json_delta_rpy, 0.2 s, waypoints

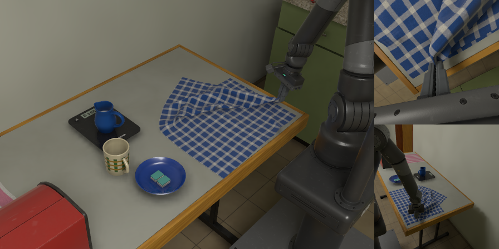R 357 -126 51, 8 11 -99, 95 -30 4, 3. Camera -289 1134 1077, 50 -57 -66, -72 -69 5

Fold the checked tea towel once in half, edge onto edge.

{"arm": {"position": {"x": -16.0, "y": -5.2, "z": -20.1}, "rotation": {"roll": 3.7, "pitch": 0.2, "yaw": -1.5}, "grip": 0.00}}
